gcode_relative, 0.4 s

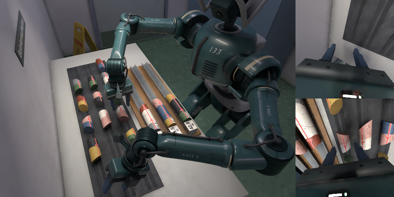R 497 -35 81, 1 1 -100, 100 1 1, 56. L 620 322 115, 49 -1 -87, -87 -1 -49, 56. Base. Camera 623 591 732, -27 -66 -70, -92 39 -1

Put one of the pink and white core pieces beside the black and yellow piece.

T1 G91 G1 X-1.0 Y-1.0 Z-40.7 A0.0 B0.0 C-0.5 S56.2
